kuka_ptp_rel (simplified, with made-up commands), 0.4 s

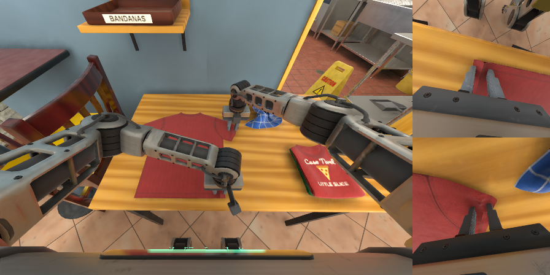R joints 69 12 -86 45 -104 75 -146, 568 -127 15, 1 0 -100, 0 -100 0, 24. L joints 64 5 -103 104 -119 83 -77, 269 -48 14, 1 1 -100, 0 100 1, 25. Torso joints 450. Base. Head 0 52. Camera 114 0 516, 62 0 -79, 0 -100 0

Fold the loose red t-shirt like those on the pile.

R: PTP_REL {A1 0.06, A2 -0.77, A3 -0.12, A4 -0.53, A5 -0.07, A6 0.18, A7 0.26}
R: GRIP(14.9)
L: PTP_REL {A1 0.07, A2 0.91, A3 -0.01, A4 0.76, A5 0.00, A6 -0.34, A7 -0.21}
L: GRIP(14.3)
